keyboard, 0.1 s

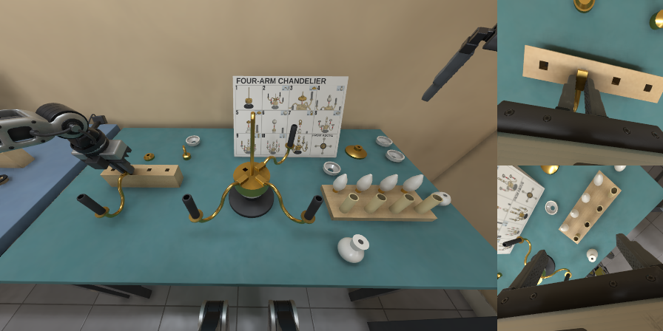R 351 118 244, 8 98 20, 77 7 -64, 110. L -390 389 362, 0 97 24, 100 0 -1, 15. Base. Head 0 46. Camera 474, 0 72 70, 100 0 0

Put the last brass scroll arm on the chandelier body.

L> r13 x15
